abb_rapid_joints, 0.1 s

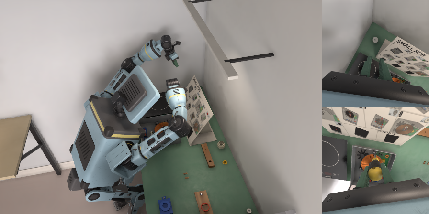R joints 149 12 -91 85 114 -97 66, 491 -10 224, 0 -1 -100, 13 -99 1, 31. L joints 152 25 -84 49 91 -105 25, 663 270 353, 29 -1 -96, 0 -100 1, 22. Torso joints 308. Base. Camera -68 -1159 1454, 28 67 -68, 89 -44 -8
T_ROB_R: MoveAbsJ [149.3,12.2,-91.0,84.8,114.4,-96.9,66.4], vmax, fine, tool0;
T_ROB_R: g_MoveTo 31.0;
T_ROB_L: MoveAbsJ [151.7,25.4,-83.7,49.2,91.1,-104.7,24.8], vmax, fine, tool0;
T_ROB_L: g_MoveTo 22.0;
Set_torso [307.6];
Set_base [0.0,0.0,0.0];

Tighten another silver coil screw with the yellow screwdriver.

T_ROB_R: MoveAbsJ [148.3,12.2,-89.4,84.9,113.2,-97.9,39.5], vmax, fine, tool0;
T_ROB_R: g_MoveTo 21.6;
T_ROB_L: MoveAbsJ [151.9,25.3,-83.7,49.0,91.1,-104.8,24.8], vmax, fine, tool0;
Set_torso [306.4];
Set_base [0.1,-0.3,0.0];
